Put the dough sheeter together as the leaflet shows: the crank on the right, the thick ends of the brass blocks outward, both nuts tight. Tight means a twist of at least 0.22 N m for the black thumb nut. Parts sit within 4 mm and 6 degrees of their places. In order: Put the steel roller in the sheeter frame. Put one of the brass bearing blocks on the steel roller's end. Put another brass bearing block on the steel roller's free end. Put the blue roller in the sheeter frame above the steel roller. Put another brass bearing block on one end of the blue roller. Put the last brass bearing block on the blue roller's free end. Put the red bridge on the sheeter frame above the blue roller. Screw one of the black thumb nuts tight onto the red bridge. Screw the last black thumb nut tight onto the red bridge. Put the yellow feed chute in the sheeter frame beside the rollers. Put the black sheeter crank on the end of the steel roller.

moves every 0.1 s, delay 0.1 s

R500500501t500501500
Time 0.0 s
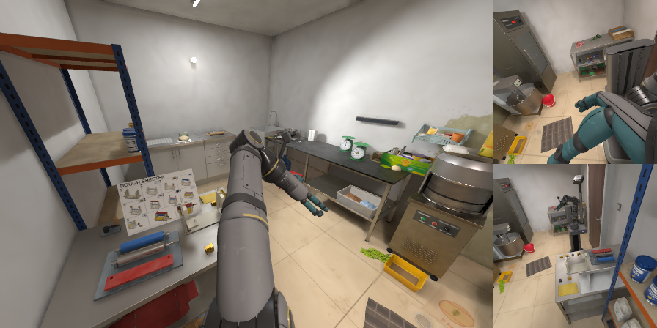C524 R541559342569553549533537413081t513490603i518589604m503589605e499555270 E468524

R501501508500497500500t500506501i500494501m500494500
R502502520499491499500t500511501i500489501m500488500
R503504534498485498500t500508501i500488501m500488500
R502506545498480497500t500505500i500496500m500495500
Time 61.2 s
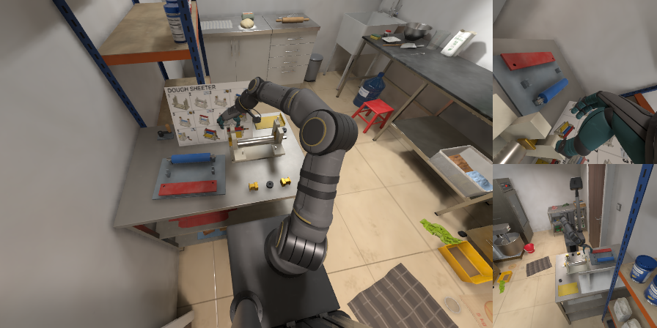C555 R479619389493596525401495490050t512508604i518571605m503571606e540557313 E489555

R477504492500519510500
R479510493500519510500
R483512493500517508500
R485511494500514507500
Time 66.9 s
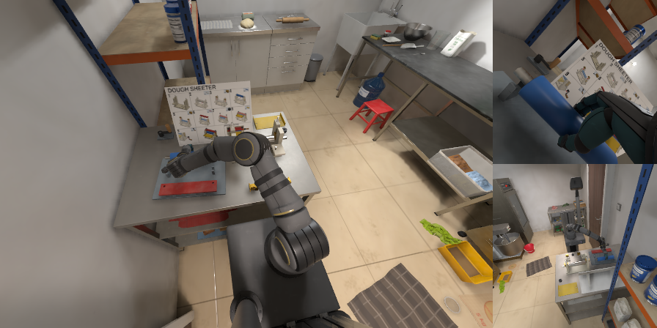C555 R429657376497594534492466594037t512515605i519564605m504565606e502583325 E489555

hold
R501495499
hold
hold
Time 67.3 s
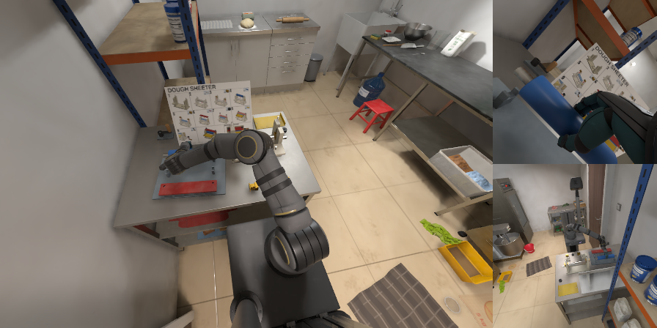C555 R429653377497594534492466594037t512515605i519564605m504565606e504581324 E489555

R502483500
R503466500
R507448501501500500500t504535487
R513440501501500500500
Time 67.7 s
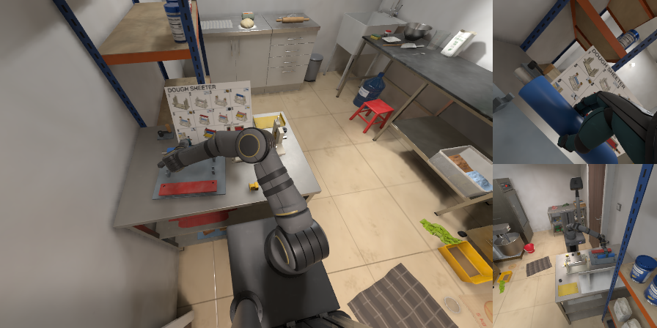C555 R429646377497594534492466594037t512515605i519564605m504565606e505578324 E489555

R523439504502500501500
R533442507503499501500e535465487
R542454509504499501500
R547465510504499500500
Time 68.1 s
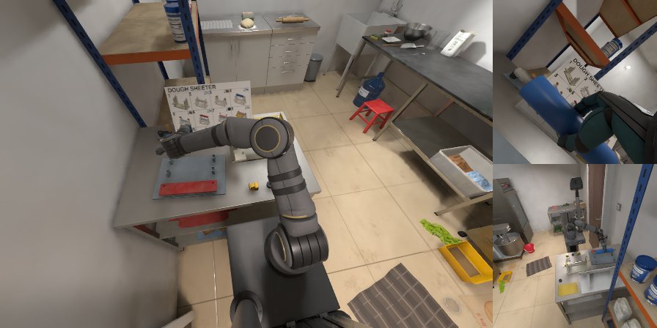C555 R437626378496593537492463593037t513515605i519564605m504565606e514566319 E489555

R545478510504499500500
R542485509504499500500
R546489510504499500500
R554489512505499500500
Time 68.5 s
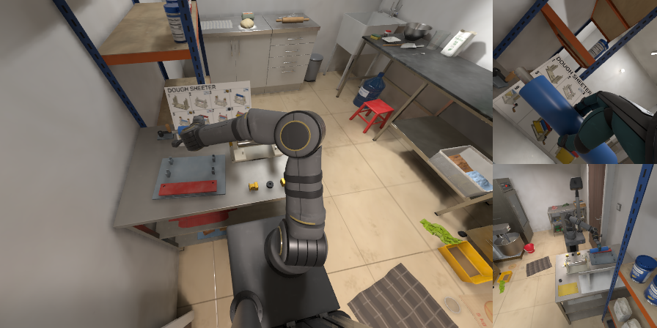C555 R452619382495591541490458590037t513515605i519564605m504564606e526557313 E489555

R562488514505499501500e529478468
R564487514505499501500e525480464
R564487514505499501500
R562488514506498500500
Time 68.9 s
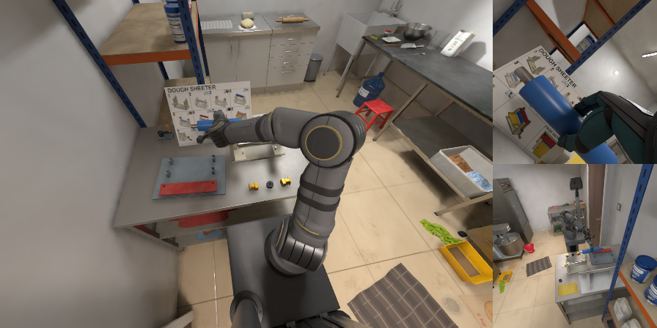C555 R472615387493588547489453587037t513515605i519564605m504564606e536550303 E489555

R553490511505499500500
R546492510504499500500
R545496510503499500500e512497487
R551501512504499500500e525503496
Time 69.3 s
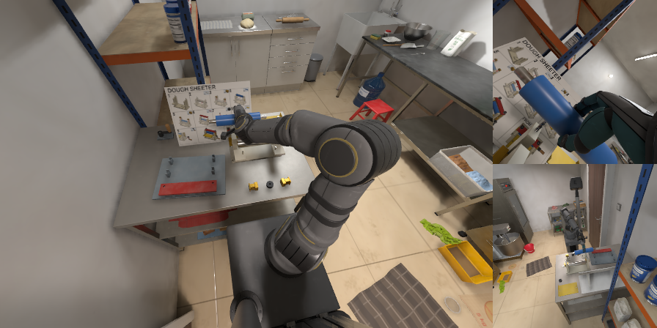C555 R491612391492585552488447584037t513515605i519564605m504564606e539545291 E489555

R552515511504499501500e541512510
R546528510505499501500e548521521
R530536507e542525527
R515534504e529523525
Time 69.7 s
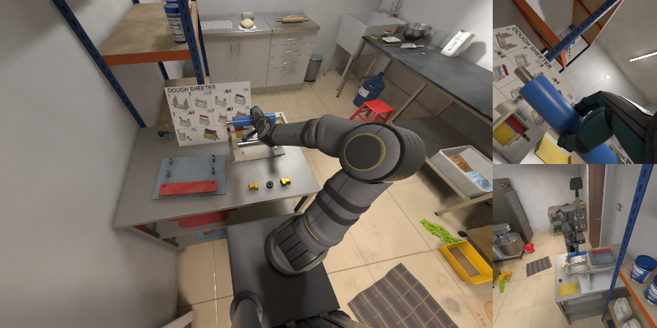C555 R507619395491582556487443581037t513515605i519564605m504564606e550548293 E489555

R504522501e514515516
R500510499e505507507
Re500501501
hold
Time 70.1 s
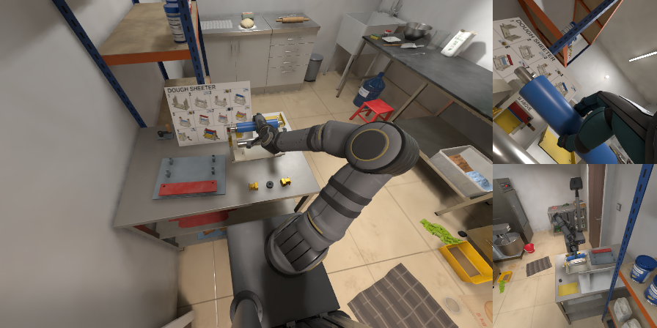C555 R510627396491582557487442581037t513514605i519563605m504564606e558555300 E489555

hold
R500501500500500499500
R499505501501501498500
R499510501
R499512500
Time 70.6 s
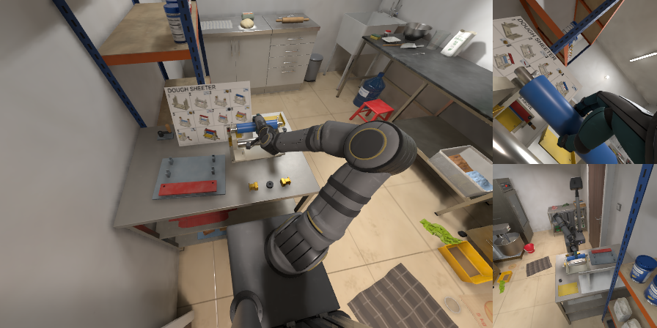C555 R509628396492582557487442581037t513514605i519563605m504564606e558555301 E489555

R500514500500500499500
R500513499
R500509500
hold
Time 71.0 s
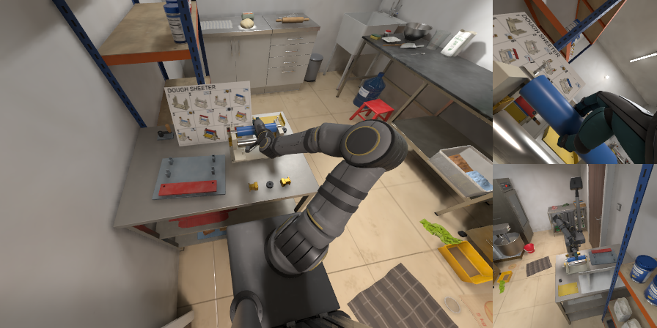C555 R509633396493582557486442580037t513514605i519563605m504564606e559558305 E489555

hold
hold
R501508499
R501517499
R501522499
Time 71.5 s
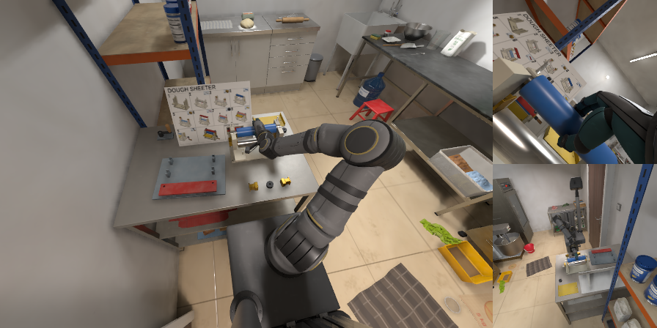C555 R509634396493582558486442580037t513514605i519563605m504564606e560559306 E489555

R500519499
R500511499
hold
hold
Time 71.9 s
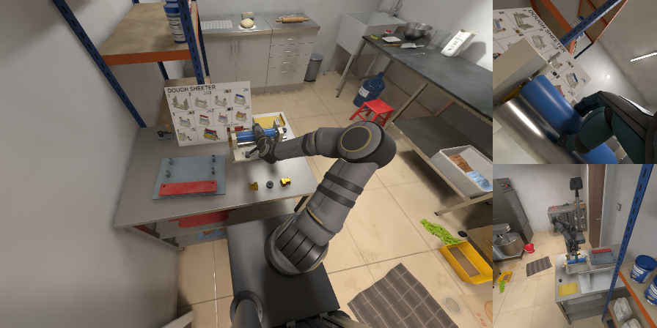C555 R509641396493581558486442580036t513515604i519564605m504564606e561564311 E489555

hold
R500502500t502519496i499488498m500493498
Rt500499500i500499500m500499500
Ri500501500m500501500
Rt500498500i500501500m500501500
Rt500498500i500501500m500501500
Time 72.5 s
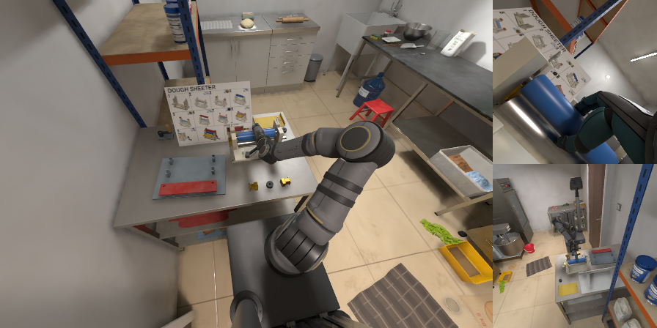C555 R509642396493581558486442580040t513513604i519566605m504567606e561565311 E489555

Rt500497500i500502500m500502500
Rt500492500i500508500m500507500
Rt500492500i499511500m500510499
Ri499506500m500506499
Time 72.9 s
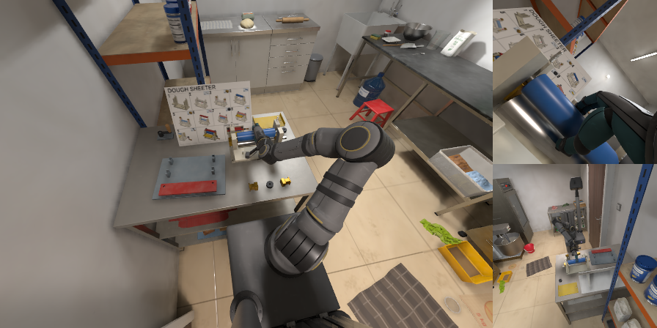C555 R509642396493582557486442580051t513508605i519572606m504572606e561565311 E489555

Rt500498500i499500500m500500499
Ri500497500
Ri500498500
R500494500
R500484500
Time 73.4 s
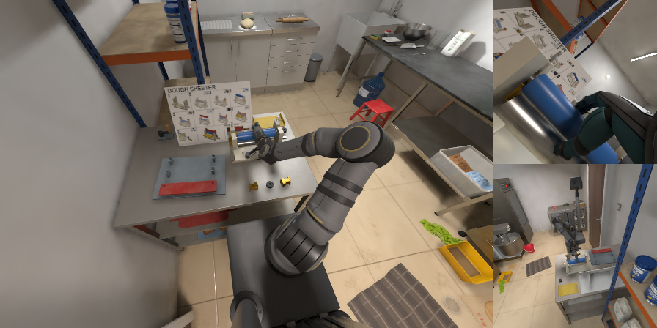C555 R509642396493582557486442580057t513505605i518574606m504574605e561565311 E489555

R502472499500499500500
R504464496500497498500e494474470
R508467490499492496500
R512478483498486492500
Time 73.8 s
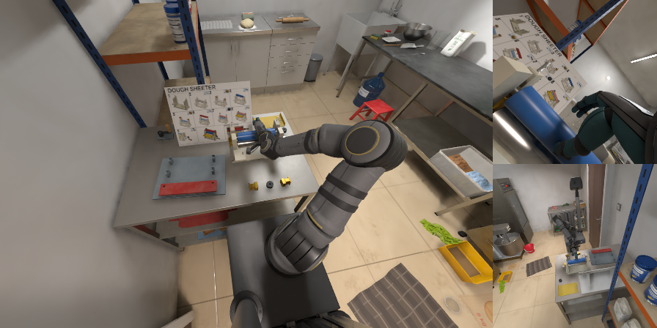C555 R510632395493582557484442580057t513505605i518574606m504574605e560559305 E489555

R516493477498482490500
R519503475498480489500
R518508476498481490500
R516508480498483491500
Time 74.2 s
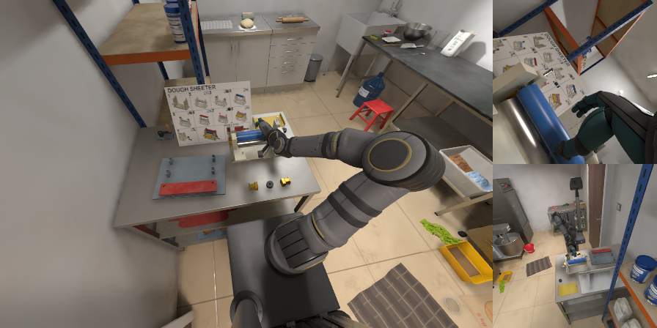C555 R515630388491584554461448576057t513505605i518574606m504574605e563554293 E489555

R513508483498485492500
R513510483498484493500
R514511481497483493500
R516512479497481492500
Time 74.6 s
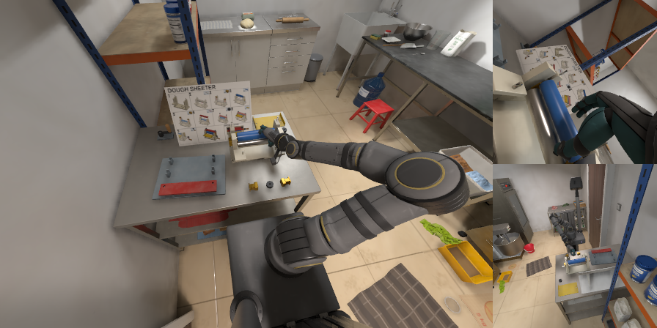C555 R520633381490586550442454567057t513505605i518574606m504574605e574559286 E489555

R517512477496480491500
R517512477496479491500
R518512478495478491500
R517512478494478491500e521543485
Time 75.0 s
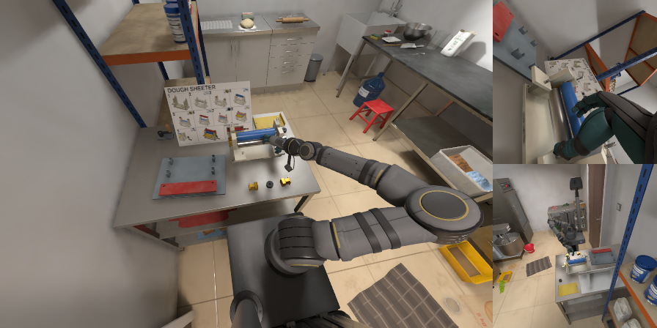C555 R526637372488589544423464552057t513505605i518574606m504574605e588575278 E489555

R516512478494478491500
R515512478493479492500
R515511479493479492500
R515511479493479492500
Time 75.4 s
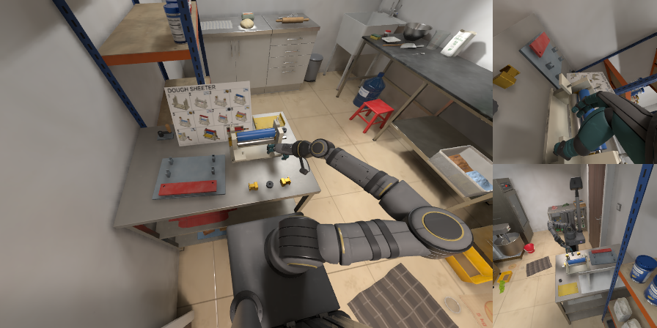C555 R532642364487593534409476532057t513505605i518574606m504574605e594588273 E489555

R515511479493478492500
R514512479493478492500
R514512480493478492500
R514512480492479492500
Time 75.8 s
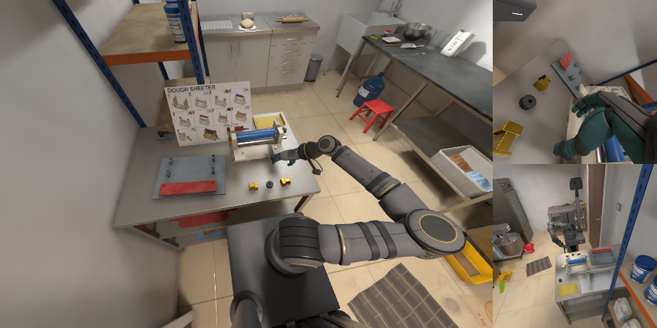C555 R537646356489596524401487509057t513505605i518574606m504574605e595593273 E489555

R514511480492479492500
R514511480492479491500
R512510482493481492500
R510509485494484494500
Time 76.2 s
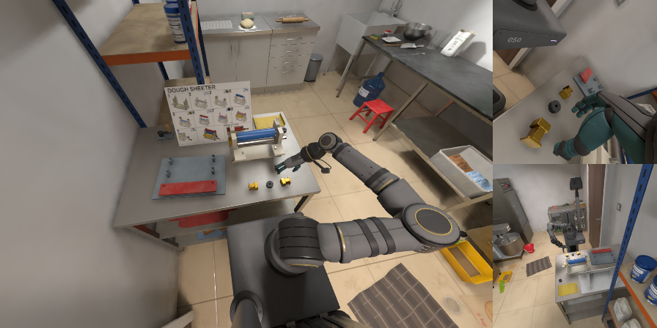C555 R543650349494599513401496484057t513505605i518574606m504574605e595593276 E489555

R507506490496489496500
hold
hold
hold
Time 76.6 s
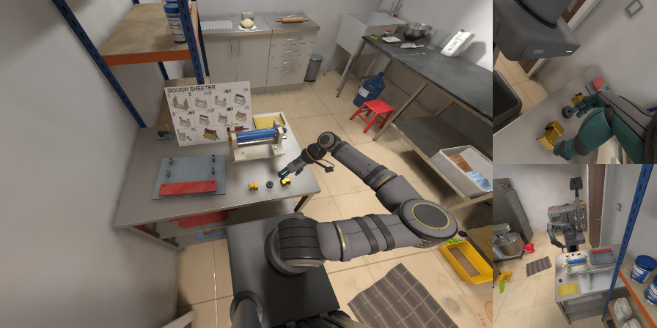C555 R545652345497600509404500472057t513505605i518574606m504574605e595592278 E489555

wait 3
R499500501
hold
hold
R499509502
R498518503500501500500
R498527503
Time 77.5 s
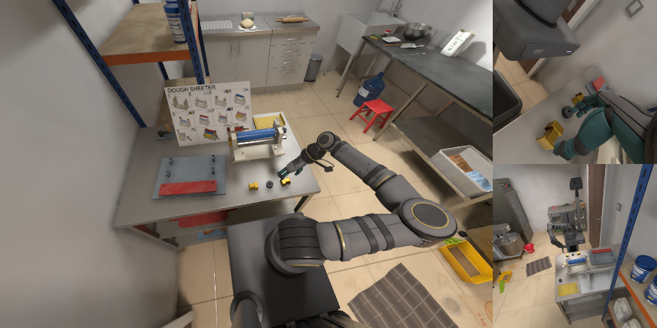C555 R545653345497600509404500472057t513505605i518574606m504574605e595592279 E489555

R498530504
R498528503e502515506
R499522503
R499513501
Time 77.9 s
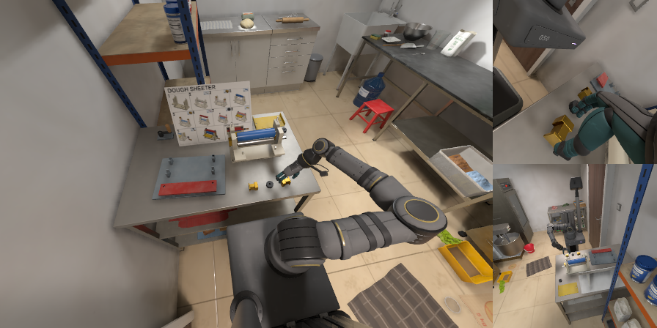C555 R544662346497600508404500473057t513505605i518574606m504574605e595596281 E489555

R500506501
hold
hold
hold
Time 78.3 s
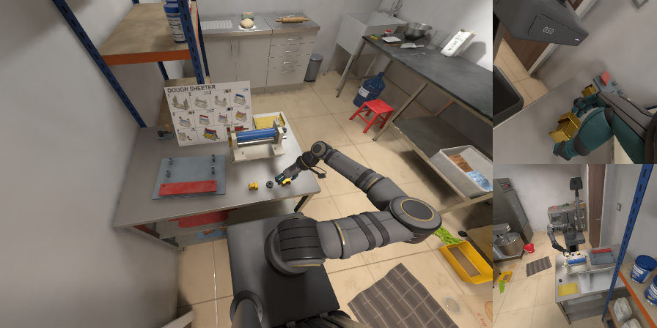C555 R544666347497600509404500473057t513505605i518574606m504574605e595598282 E489555

Rt500505500i500496500m500495501
hold
Ri500496500m500495500
Rt500504500i500496500m500495500
Rt500504500i500496500m500495500
